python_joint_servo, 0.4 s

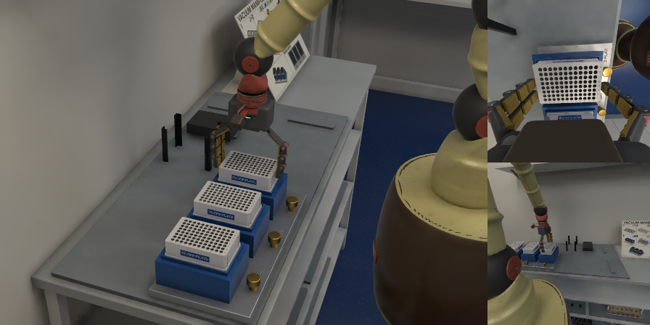R joints 6 5 34 104 0 37 99, 508 -52 983, 0 -1 -100, -97 26 0, 132. Torso joints 262. Base. Camera 443 1133 1752, 5 -84 -53, -100 -8 3
arm.servo_j([0.107, 0.079, 0.597, 1.808, -0.008, 0.650, 1.729])
arm.gripper.move(0.132)
torso.move(0.262)
base.move(0.000, 0.000, 0.000)

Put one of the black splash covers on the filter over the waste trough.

arm.servo_j([0.127, 0.046, 0.555, 1.799, -0.009, 0.735, 1.659])
